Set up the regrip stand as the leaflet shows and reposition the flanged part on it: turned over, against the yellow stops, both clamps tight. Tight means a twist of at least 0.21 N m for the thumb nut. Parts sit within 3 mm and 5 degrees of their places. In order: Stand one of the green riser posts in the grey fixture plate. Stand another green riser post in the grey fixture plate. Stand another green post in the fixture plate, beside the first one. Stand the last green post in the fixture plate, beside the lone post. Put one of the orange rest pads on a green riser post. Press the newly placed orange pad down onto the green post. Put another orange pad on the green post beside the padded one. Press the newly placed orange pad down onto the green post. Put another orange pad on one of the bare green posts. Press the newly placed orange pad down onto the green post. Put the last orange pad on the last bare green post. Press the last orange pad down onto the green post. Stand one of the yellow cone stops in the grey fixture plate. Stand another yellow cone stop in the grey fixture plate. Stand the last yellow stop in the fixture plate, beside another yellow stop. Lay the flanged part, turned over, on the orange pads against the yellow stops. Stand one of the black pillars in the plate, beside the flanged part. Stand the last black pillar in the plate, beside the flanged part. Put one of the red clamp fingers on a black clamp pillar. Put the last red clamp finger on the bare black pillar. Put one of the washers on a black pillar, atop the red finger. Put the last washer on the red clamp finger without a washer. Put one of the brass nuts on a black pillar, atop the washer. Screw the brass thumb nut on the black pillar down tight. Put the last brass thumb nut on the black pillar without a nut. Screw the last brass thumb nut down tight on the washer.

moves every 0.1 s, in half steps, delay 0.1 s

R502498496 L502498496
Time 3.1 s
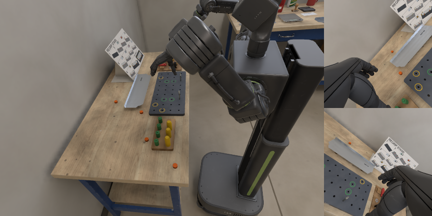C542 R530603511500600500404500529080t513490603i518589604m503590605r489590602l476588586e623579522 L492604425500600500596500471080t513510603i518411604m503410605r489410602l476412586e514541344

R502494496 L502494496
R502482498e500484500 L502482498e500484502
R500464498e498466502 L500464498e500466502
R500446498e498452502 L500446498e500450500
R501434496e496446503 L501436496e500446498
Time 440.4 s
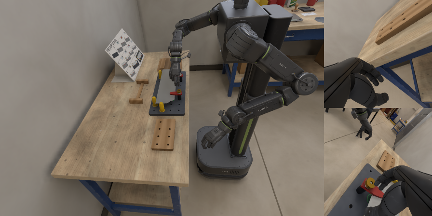C542 R509654477500600500482500402044t513511605i520568605m505567605r492534555l482533550e529608572 L537684378484599493591517538022t513478604i520443605m505443605r492466555l482467550e635622404

R496514639
R496516639
R496516639500498500500
R496516639
R496516637
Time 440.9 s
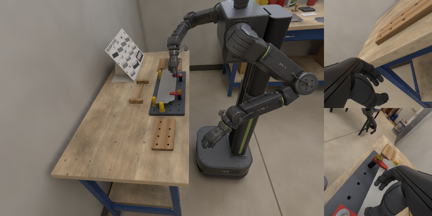C542 R508657505499600500483499401044t513511605i520568605m505567605r492534555l482533550e547602591 L537684378484599493591517538022t513478604i520443605m505443605r492466555l482467550e635622404

R496516637502498498500e576468548
R496516637e570468539
R496516637
R496516637500498500500
R496514637
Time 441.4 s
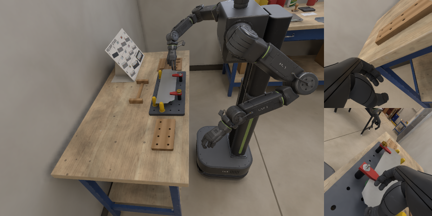C542 R506660533500600500484500401044t513511605i520568605m505567605r492534555l482533550e563596601 L537684378484599493591517538022t513478604i520443605m505443605r492466555l482467550e635622404

R496514637502498500500
R496514637502498500500
R495514634
R495516634502498500500
R495516634502498500500
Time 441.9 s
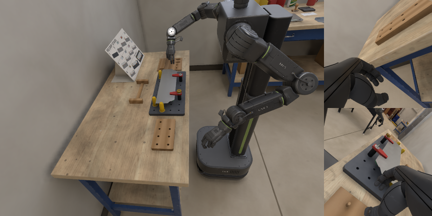C542 R505663561500600499485499401044t513511605i520568605m505567605r492534555l482533550e572594605 L537684378484598493591517538022t513478604i520443605m505443605r492466555l482467550e635622404

R497516635e496498499
R496516626502498500500
R496516610502498500500
R498514580
R500510546
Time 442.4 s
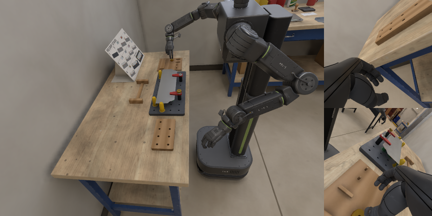C542 R504667588499600499487499401044t513511605i520568605m505567605r492534555l482533550e572594605 L537684378484598493591517538022t513478604i520443605m505443605r492466555l482467550e635622404

hold
hold
hold
hold
hold
hold
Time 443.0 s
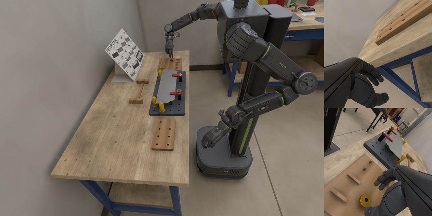C542 R504668594500600500487500401044t513511605i520568605m505567605r492534555l482533550e570595604 L537684378484598493591517538022t513478604i520443605m505443605r492466555l482467550e635622404

R501498496
R499498494
hold
hold
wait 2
R502522500
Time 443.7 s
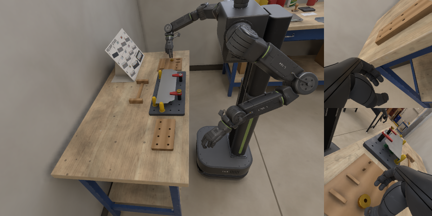C542 R504668594500600500487500401044t513511605i520568605m505567605r492534555l482533550e570595604 L537684378484598493591517538022t513478604i520443605m505443605r492466555l482467550e635622404

R502544500
R502558500
R500552500
R500536500
hold
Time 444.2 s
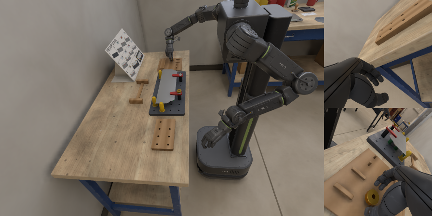C542 R504676594500600500487500401044t513511605i520568605m505567605r492534555l482533550e568599602 L537684378484598493591517538022t513478604i520443605m505443605r492466555l482467550e635622404

hold
R502500498
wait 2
Rt500505500i500495500m500495500
hold
Rt500505500i500495500m500495500
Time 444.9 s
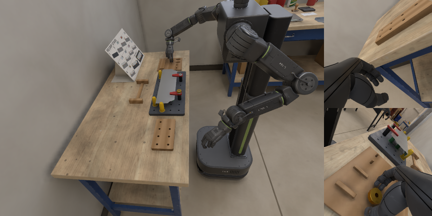C542 R504678594500600500487500401042t513512605i520567605m505566605r492534555l482533550e567600602 L537684378484598493591517538022t513478604i520443605m505443605r492466555l482467550e635622404

Rt500505500i500495500m500495500
Rt500504500i500495500m500495500
Rt500504500i500495500m500495500
Rt500505500i500495500m500495500
Rt500505500i500495500m500495500
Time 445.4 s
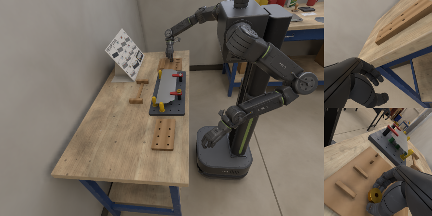C542 R504678594500600500487500401027t513519605i520558605m505558605r492534555l482533550e567600602 L537684378484598493591517538022t513478604i520443605m505443605r492466555l482467550e635622404

Rt499500500m501500500
Rt500506499m500498499
Rt501511497i499496498m500496498r500500498l500500498
Rt501514496i499496498m500494498
R501484496t501510497m500496498r500500497l501500498
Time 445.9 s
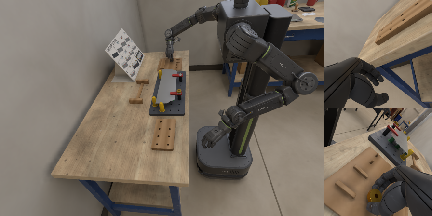C542 R504678594500600500487500401023t513520605i520556606m505556605r492534555l482533549e567600602 L537684378484598493591517538022t513478604i520443605m505443605r492466555l482467550e635622404

R501458494t501509498m500495498l501501498
R503440476r500500498
R509436447r500500498l500500498
R513444413
R517452385t501511497i499495499m500494498r500500498l500500498
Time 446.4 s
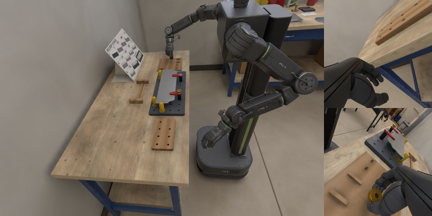C542 R504671591500600500487500401022t513521604i520556605m505556605r492534551l482534546e570596604 L537684378484598493591517538022t513478604i520443605m505443605r492466555l482467550e635622404

R519460369t501513497i499494499r500500498e521476509
R522464362r500501498l500501498e511482506
R523466358e502490502
R523466358m499493498r500501499e492496499
R523466356
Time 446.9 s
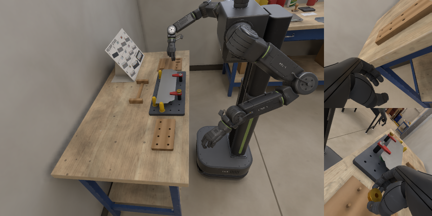C542 R507663569500600501487501401022t513521604i520556605m505556605r492534549l482534544e575592606 L537684378484598493591517538022t513478604i520443605m505443605r492466555l482467550e635622404

R523466358
R523466358r500501499l500501499
R521466357
R521466357
R520468359e429520473
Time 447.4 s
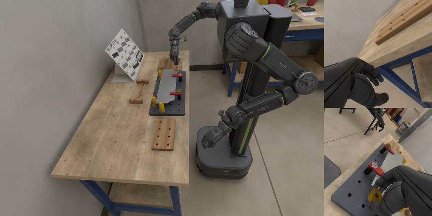C542 R512656537500600501487501401022t513521604i520556605m505556605r492535547l482535543e569594604 L537684378484598493591517538022t513478604i520443605m505443605r492466555l482467550e635622404

R518484375e427520468
R517514403
R512530437
R508526467
R504512486
